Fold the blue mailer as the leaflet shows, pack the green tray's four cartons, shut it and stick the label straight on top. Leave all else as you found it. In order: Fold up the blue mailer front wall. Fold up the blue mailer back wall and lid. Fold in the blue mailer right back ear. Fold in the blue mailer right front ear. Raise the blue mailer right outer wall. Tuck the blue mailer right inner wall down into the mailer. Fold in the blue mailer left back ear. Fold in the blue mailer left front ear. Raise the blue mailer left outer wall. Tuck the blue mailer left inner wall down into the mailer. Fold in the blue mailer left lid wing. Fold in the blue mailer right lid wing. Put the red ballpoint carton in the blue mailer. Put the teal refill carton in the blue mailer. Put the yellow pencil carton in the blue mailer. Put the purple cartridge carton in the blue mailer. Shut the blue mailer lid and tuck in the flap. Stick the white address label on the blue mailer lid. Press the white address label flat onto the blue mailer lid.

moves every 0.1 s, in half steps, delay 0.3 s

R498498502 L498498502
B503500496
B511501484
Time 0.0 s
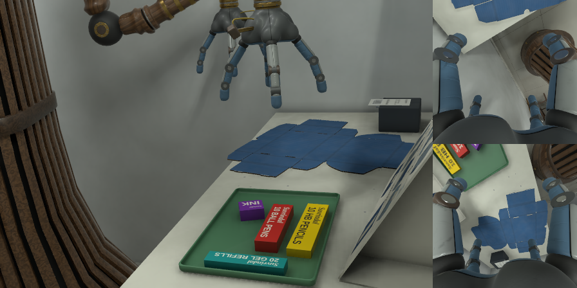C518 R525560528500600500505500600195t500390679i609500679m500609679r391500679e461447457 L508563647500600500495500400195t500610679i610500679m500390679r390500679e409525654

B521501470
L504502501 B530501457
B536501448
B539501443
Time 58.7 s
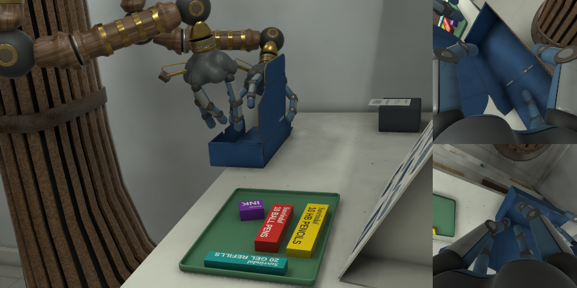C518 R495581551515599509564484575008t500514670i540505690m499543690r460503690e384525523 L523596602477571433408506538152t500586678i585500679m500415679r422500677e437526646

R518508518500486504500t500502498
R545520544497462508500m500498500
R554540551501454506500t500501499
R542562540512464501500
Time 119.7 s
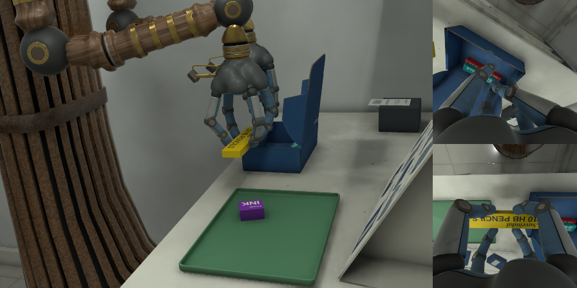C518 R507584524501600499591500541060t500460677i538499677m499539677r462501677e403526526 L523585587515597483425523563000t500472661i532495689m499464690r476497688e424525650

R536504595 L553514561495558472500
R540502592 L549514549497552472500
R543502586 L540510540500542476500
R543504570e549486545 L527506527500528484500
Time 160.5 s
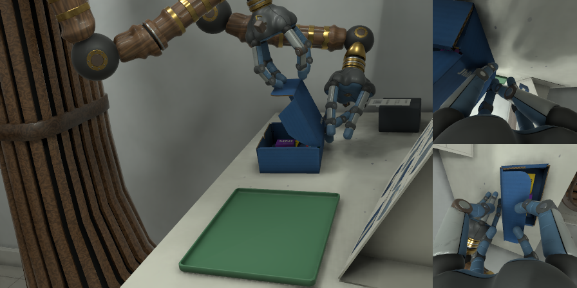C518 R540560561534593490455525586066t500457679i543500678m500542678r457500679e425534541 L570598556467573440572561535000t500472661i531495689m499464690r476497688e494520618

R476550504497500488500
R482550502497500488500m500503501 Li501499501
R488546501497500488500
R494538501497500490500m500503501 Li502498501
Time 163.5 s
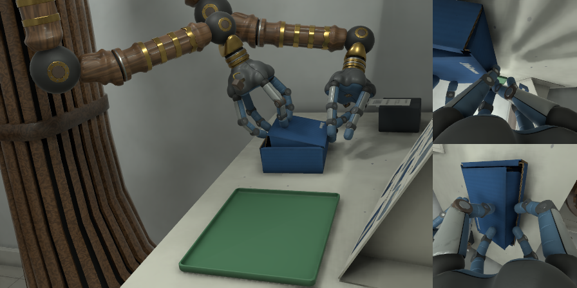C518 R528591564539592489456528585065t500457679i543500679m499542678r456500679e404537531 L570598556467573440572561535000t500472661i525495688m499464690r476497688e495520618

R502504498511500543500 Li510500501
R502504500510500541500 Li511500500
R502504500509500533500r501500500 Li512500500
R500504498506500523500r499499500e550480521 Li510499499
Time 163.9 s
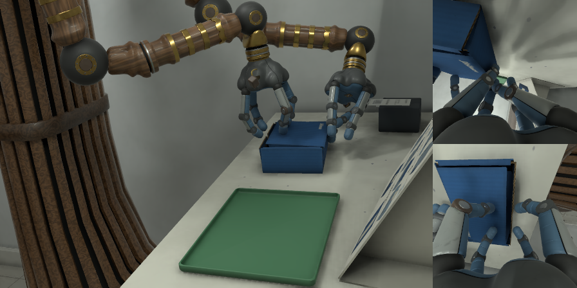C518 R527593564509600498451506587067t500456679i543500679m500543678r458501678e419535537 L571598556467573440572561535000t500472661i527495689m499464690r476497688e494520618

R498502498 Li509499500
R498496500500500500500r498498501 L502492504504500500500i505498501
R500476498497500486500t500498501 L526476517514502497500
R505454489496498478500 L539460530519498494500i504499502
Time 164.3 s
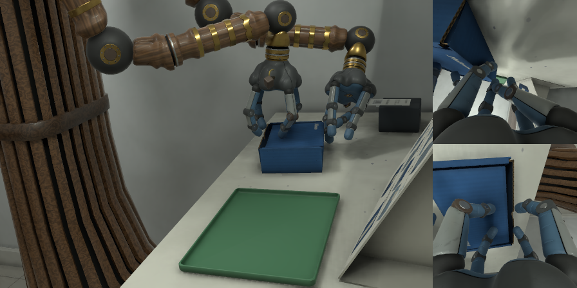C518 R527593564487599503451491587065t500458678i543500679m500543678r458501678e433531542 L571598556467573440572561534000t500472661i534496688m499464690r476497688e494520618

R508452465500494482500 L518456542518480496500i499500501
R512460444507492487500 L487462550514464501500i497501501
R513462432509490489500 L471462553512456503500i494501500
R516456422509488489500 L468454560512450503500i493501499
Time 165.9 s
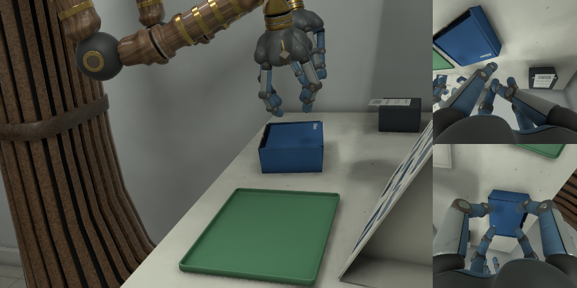C518 R536570533511598515436496577067t500456679i543500679m500543678r457500679e429533533 L561566600519593468485535593000t500472661i532495690m499464690r476497688e452537639

L498498498500500500500m500503500
Lt500516511i512500501m500491501r481500503
Lt500553527i538502501m501466500r463501503
Lt500589528i562504495m501444495r431503496
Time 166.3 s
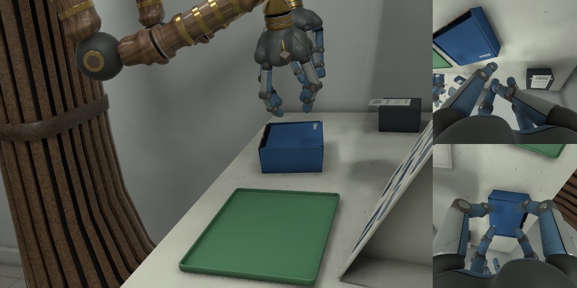C518 R536570533511598515436496577067t500456679i543500679m500543678r457500679e429533533 L561565601519593470482534592000t500472661i532495690m499464690r476497688e451537639

L498498500t500610507i557504491m501446491r433503491
Lt500576494i543503488m501457488r448502486
Lm500476491
Lt500517493
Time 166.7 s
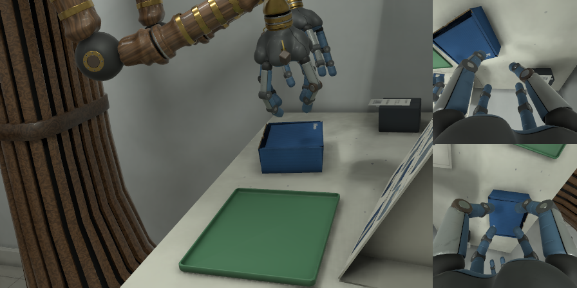C518 R536570533511598515436496577067t500456679i543500679m500543678r457500679e429533533 L561565601519593470482534592103t500546691i578498689m500423690r429499692e451537639

hold
Rt500501500
Rt500504503i498501502m500498503r502501503
Rt500533500i495503507m500495508r505502507
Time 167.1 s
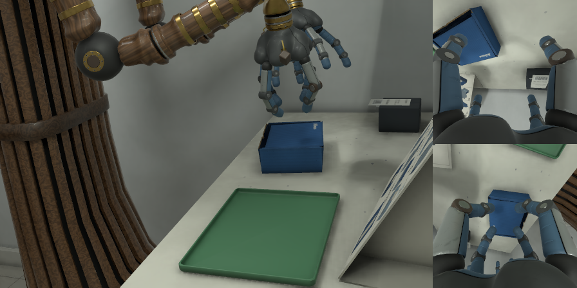C518 R536570533511598515436496577067t500456679i543500679m500543678r457500679e429533533 L561565601519593470482534592195t500607680i609500679m500391679r391500679e451537639

Rt500556490i498504510m499498510r509503509
Rt500560480i490504507m499490506r505503507
Ri490503503m499490503r508502502
hold
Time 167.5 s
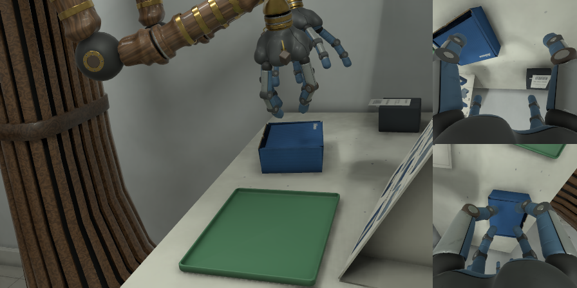C518 R536570533511598515436496577045t500477682i542502684m500542685r458501685e429533533 L561565601519593470482534592195t500610679i610500679m500391679r391500679e451537639

Rt500508493r506500500
Rt500504497
R504500500502504500500t500504497m500498499r502500500 L500498500498498500500t500496500i497500500m500503500r503500500
R530510501514526503500 L507496509490484501500t500494500i495500500m500505500r505500500
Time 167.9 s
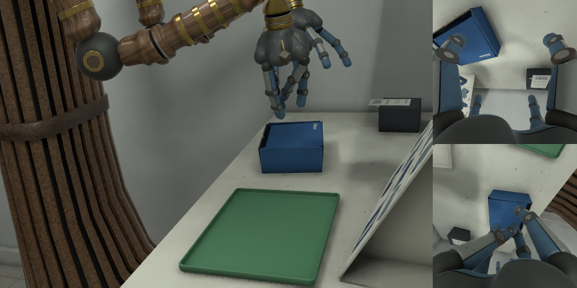C518 R536570533511598515436496577000t500525663i533505689m499535690r466504689e429533533 L561565601519593470482534592195t500610679i610500679m500391679r391500679e451537639

R558520500527548505500t500504497m500496499 L516494516480470500500t500492500i493500500m500507500r507500500
R572522501531558507500 L522492520474464501500t500490500i490500500m500510500r510500500
R572520501531558505500m500497500e552480513 L522492522472462501500t500491500i489500500m500511500r511500500
R561518502526552503500 L518492522472462499500t500493500i489500500m500511500r511500500
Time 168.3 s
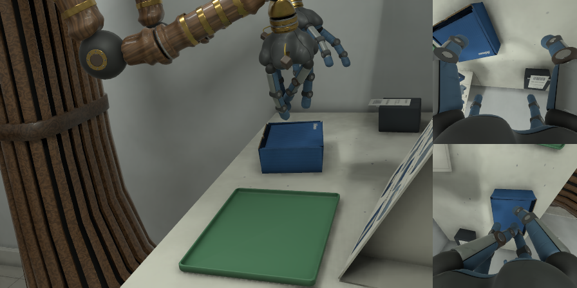C518 R541572534512597520447489584000t500527662i532505689m499535690r469504689e431532533 L562565603521592467474538589190t500605679i606500679m500395679r395500679e451537640

R544514501520542502500m500496499 L518492520472464499500t500495500i490500500m500511500r511500500
R528508501514528501500m500497499 L518496522472464499500t500495500i489500500m500511500r511500500
R518504498508518499500m500497499 L518502520474464499500t500493500i489500500m500511500r511500500
R508502499504508500500m500496499 L518506518474462499500t500492500i489500500m500511500r511500500
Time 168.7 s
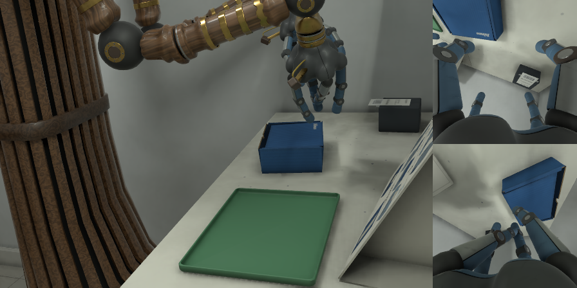C518 R556576534518592534484469594000t500527662i532505689m499537691r468504689e442528535 L568563607532584456451554568165t500594679i592500679m500409679r409500679e447537643

L520512520474462501500t500492500i489500500m500511500r512500500
L520516520474464499500t500492500i489500500m500512500r512500500
L518522518474464499500t500491500i489500500m500512500r512500500
L516526518474462499500t500491500i488500500m500512500r512500500e468498521
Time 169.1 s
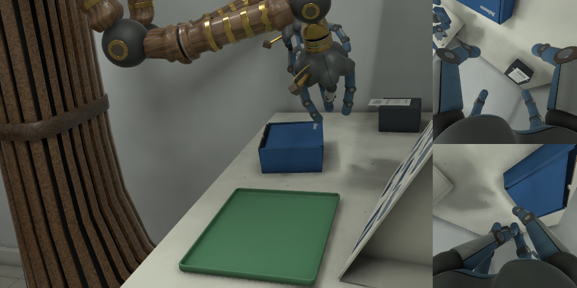C518 R560577535521590537494463593000t500527661i532505689m499535690r468504689e444527535 L573564611544575451435565540142t500585679i578500679m500423679r423500679e442537646

L516532518474462499500t500491500i488500500m500512500r512500500
L518536518474462499500t500490500i488500500m500512500r512500500
L518540518474462499500t500488500i487500500m500512500r512500500
L518542518474462499500t500488500i487500500m500513500r513500500
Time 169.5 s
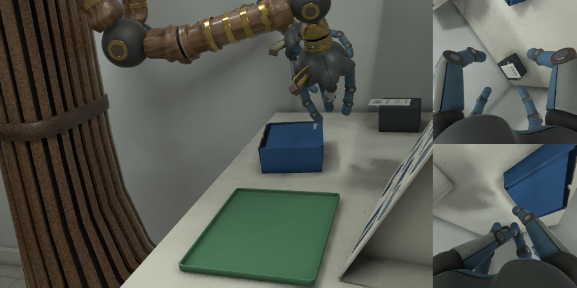C518 R560577535522590537494463593000t500527661i532505689m499535690r468504689e444527535 L579569616558565451428569507116t500573679i564500679m500437679r438500679e435537650

L518544516474464499500t500488500i487500500m500513500r513500500
L522550514476464498500t500488500i487500500m500513500r513500500
L527556507478468498500t500488500i487500500m500513500r513500500
L532554499486478499500t500488500i486500500m500513500r513500500
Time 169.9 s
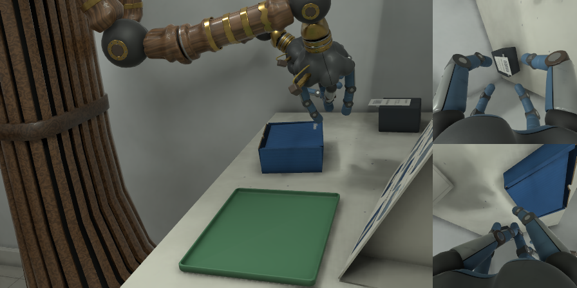C518 R560577535522590537494463593000t500527661i532505689m499535690r468504689e444527535 L584578620571556457431566472086t500559679i549500679m500452679r453500679e430537652

L533548489494490501500t500487499i487500499m500512499r512500499
L523534488t500487500i493500499m500507499r507500499
L513520491t500488500i495500499m500504499r504500499
L504510496t500495500i498500499
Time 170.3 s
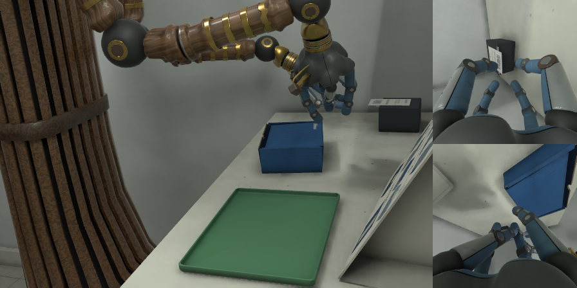C518 R560577535522590537494464593000t500527661i532505689m499535690r468504689e444527535 L591589622579550464438561450055t500543679i533500680m500468680r468500680e431537650

L500500498t500495497i488500495m500511495r511500495
Lt500498500i499500500m500501500r501500500
Lt500497499i498500499m500503499r503500499
Lt500490496i489500494m500512494r512500494
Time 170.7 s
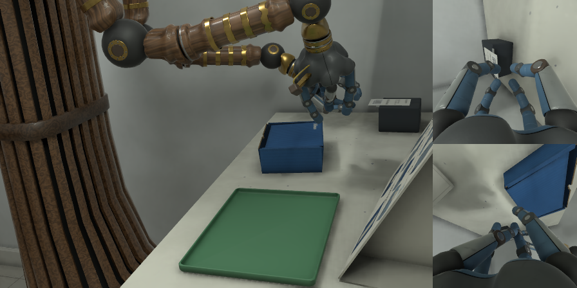C518 R560577535522590537494463593000t500527661i532505689m499535690r468504689e444527535 L594594620579550464438561450036t500530679i526500678m500474678r474500678e436537648

L510498495t500499501i503500502m500497502r497500502
L536500482t500499500i498500500m500502500r502500500
L556502474t500505503i508500504m500492504r491500504
L556502474500498500500t500501501m500495502
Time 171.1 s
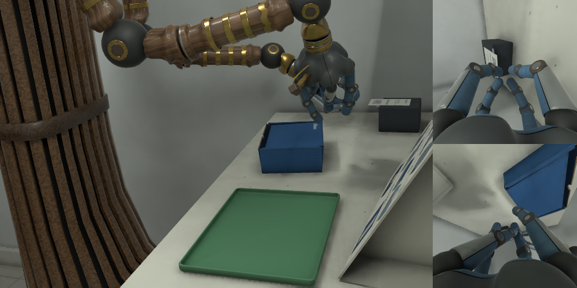C518 R560577535522590537494463593000t500527661i532505689m499535690r468504689e444527535 L594594620579550464438561450019t500522675i517500674m500484674r484500674e436537648

L540500482t500498501i500500502m500500502r500500502
L521496488t500496500
L506496495t500496500i496500500m500504500r504500500
L500496498t500496500i496500500m500503500r503500500
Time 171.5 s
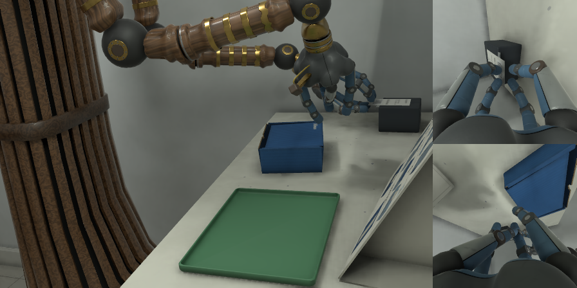C518 R560578534521590537494463593000t500527661i532505689m499535690r468504689e444527535 L605595615579550465439561449029t500526678i524500678m500477678r476500678e446537643

Lt500499500i499500499m500501499r502500499
Lt500494496i489500494m500511494r511500494
Lt500497500i496500500m500504500r503500500
Li499500502m500498502r501500502
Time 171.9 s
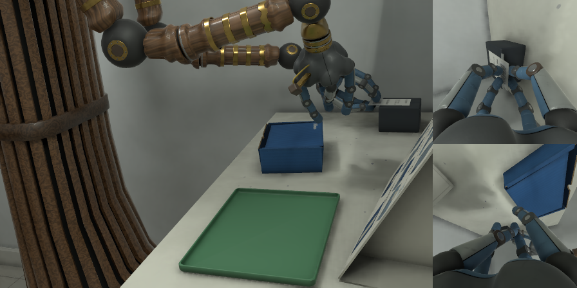C518 R560577535522590537494463593000t500527661i532505689m499535690r468504689e444527535 L607594614579550465439561449021t500521678i520500679m500480679r480500679e449537642

Lt500500502i506501502m500495502r495500502
Lt500499500i498501499m500502499r502499499
Lt500490494i483500491m500517491r516500491
Lt500483489i473500483m500527483r526500483
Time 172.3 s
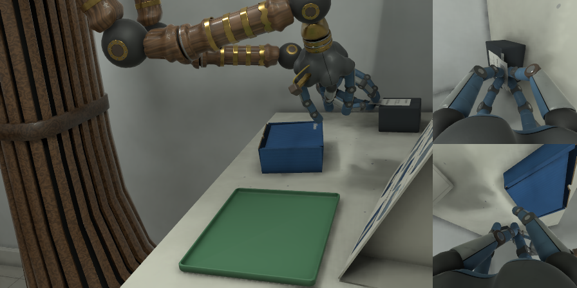C518 R560577535522590537494463593000t500527661i532505689m499535690r468504689e444527535 L607594615579550465439561449015t500518678i516499678m500483678r484500678e449537642

Lt500483489i473501482m499526483r525500483
Lt500485490i472501480m499527481r525500482
Lt500484489i470501477m499529478r527500480
hold
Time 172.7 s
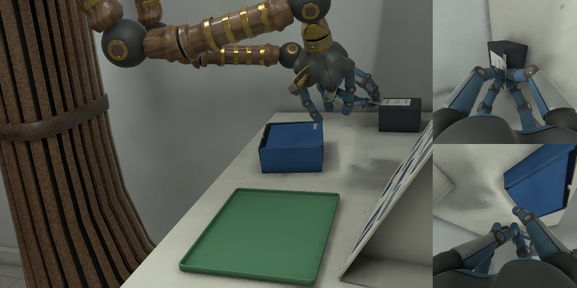C518 R560577534522590537494463593000t500527661i532505689m499535690r468504689e444527535 L608593614579550465439561449003t500511675i512499676m501488676r490500675e450537642

hold
hold
L492504503r526501480
L490488503
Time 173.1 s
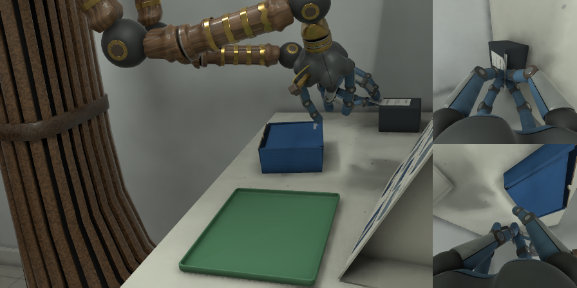C518 R560577534522590537494463593000t500527661i532505689m499535690r468504689e444527535 L608593614580549465440561449002t500510674i512499676m501489676r491500674e450537642

L486470505503500506500
L484452506505500508500t500486490i473500479m499527480r525501481
L488438503505502508500i473500480r525501482
L490432501505502510500t500485489i472500478m500528479r526501480
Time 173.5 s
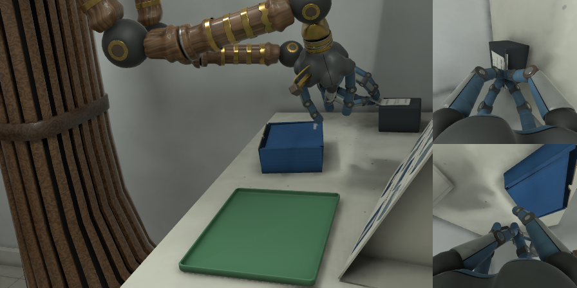C518 R560578534521590537494463593000t500527661i532505689m499535690r468504689e444527535 L608592614579550465439561449001t500510674i510500675m501490675r491499674e450537642

L490428501506500516500
L490420499508500519500
L479418490510498521500i472499479r526501481
L458432468508496523500
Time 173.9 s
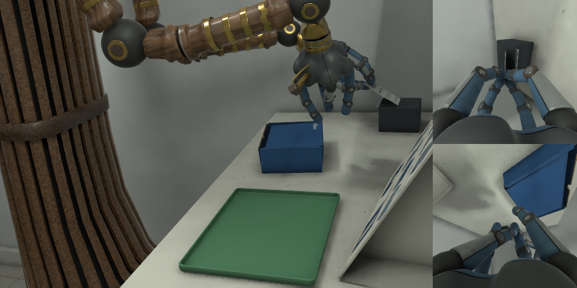C518 R560577535522590537494463593000t500527661i532505689m499535690r468504689e444527535 L605579616575557466434558452000t500510674i510500675m501490675r491500674e447537643

L436454448506494521500
L425478435506494516500
L418494430503494512500
L418500428503494508500
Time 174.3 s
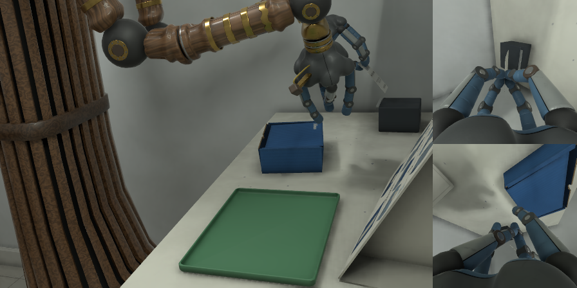C518 R560577535521590537494463593000t500527661i532505689m499535690r468504689e444527535 L598564612566570472427550453000t500510674i510500675m501490675r491500674e450537641

L418500428501494506500
L418502428500494502500i472498479
L418502428500492500500i472500479
L416502428500492496500t500485490i473500480m499526481r524501482
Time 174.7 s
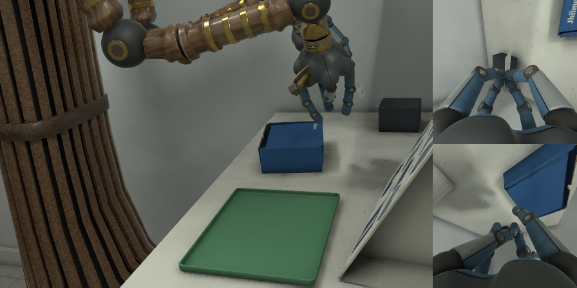C518 R560577535521590537494463593000t500527661i532505689m499535690r468504689e444527535 L581563598562575477426546451000t500510674i510500675m501490675r491500674e442537643

L416500430499494494500t500490494i480500486m500519487r518501488
L416502430499494492500
L418502430497494492500t500490494i481500488m500518488r517500489
L418502430497494492500
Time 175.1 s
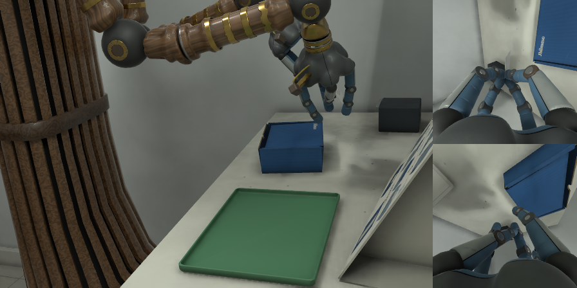C518 R560577534521590537494463593000t500527661i532505689m499535690r468504689e444527535 L563564582564574481430546446001t500511674i510500675m500491675r491501674e433537648

L419506434499492488500e488498515
L423518438498494482500i481499487e488496519
L437532450496496478500t500488492i478499484m500521485r520500486
L461544476493496475500
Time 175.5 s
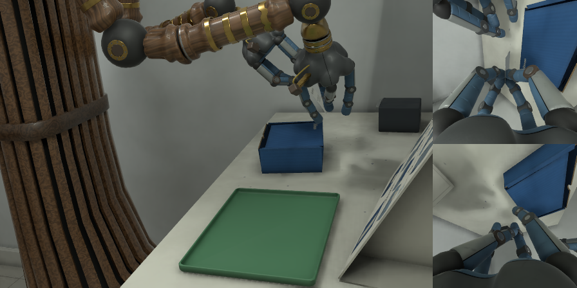C518 R560577534522590537494463593000t500527661i532505689m499535690r468504689e444527535 L546564567569570483436550442001t500511675i510501675m500490675r490501675e426536652

L479546494493500475500
L490536499496502480500t500485490i475500481m500524482r523500483
L494522501499502488500t500483488i472500478m500527479r526500480
Lt500487491i477500484m500522484r522500485
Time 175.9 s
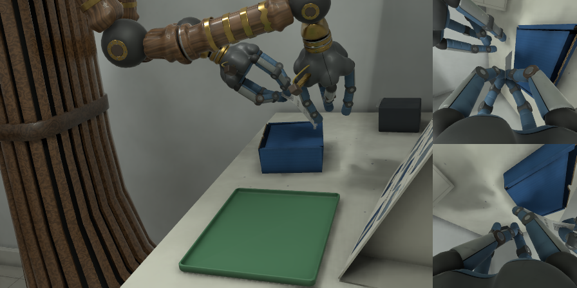C518 R560577534522590537494463593000t500527661i532505689m499535690r468504689e444527535 L535571559581557484447558438001t500511675i510500675m500490675r490501675e422535657

Lt500490494i482500488m500518488r517500489
hold
hold
hold
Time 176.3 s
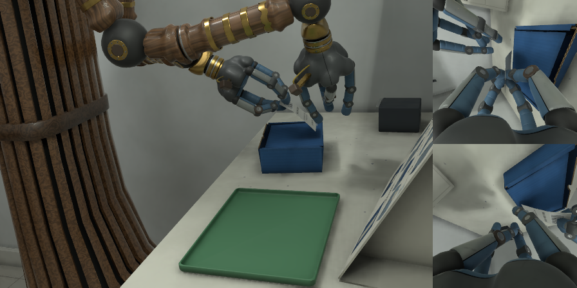C518 R560577534522590537494463593000t500527661i532505689m499535690r468504689e444527535 L535575559585550483451561438001t500511675i510501675m500491675r490501675e420534659

hold
L500500502
hold
L498498502
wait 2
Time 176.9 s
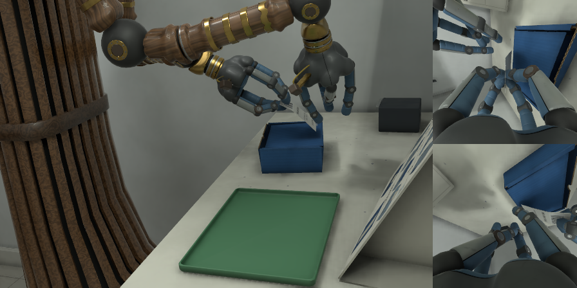C518 R560577534522590537494463593000t500527661i532505689m499535690r468504689e444527535 L535575559585551483451561438001t500512675i510501675m500490675r490501675e420534659

R493506529 L500518500
R490514557 L500536500
R489518568 L494538501
R490518563 L486532501
R493522549 L482530504
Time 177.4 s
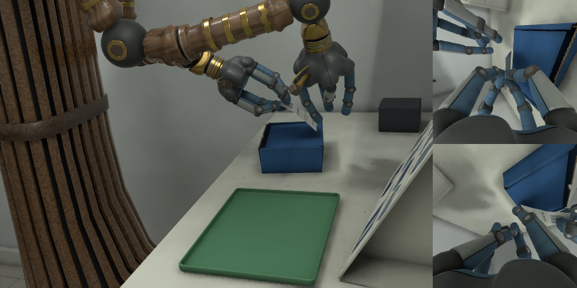C518 R559578537521590537494463593000t500527661i532505689m499535690r468504689e444527536 L535577559585551483451561438001t500512675i510501675m500490675r490501675e420534659

R496526535 L482530504
R500520520 L484530502
R499512510 L488528501
R498512504 L492522501
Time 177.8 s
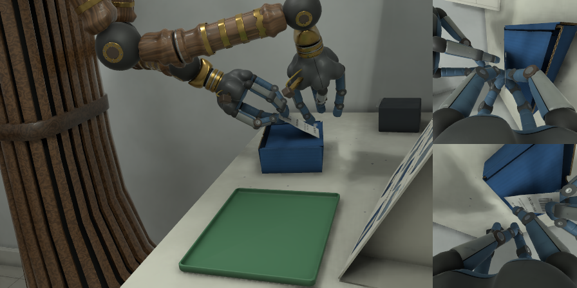C518 R558583550521591537494464593000t500527661i532505689m499535690r468504689e440529538 L533585560585550483451561438001t500512675i510501675m500490675r490501675e419534659

R498518502 L494516501
R498520500
R498520498
R498516498
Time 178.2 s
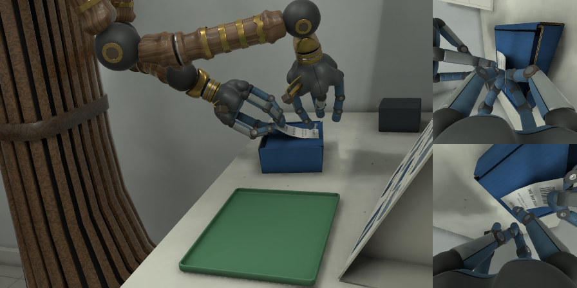C518 R558587553521590537494463593000t500527661i532505689m499535690r468504689e439529539 L531591560585550483451561438001t500512675i510501675m500490675r490501675e419534660

R500516500i500498500 L500500500500498502500t500492495i486500491m500514491r513500492
R500514502i501496501 L504494500501498514500t500497498i495500497m500505497r505500497
Ri504494502 L508488499505500528500t500501500i501500500m500499500r499500500
L510486499508500535500t500501500i501500500m500499500
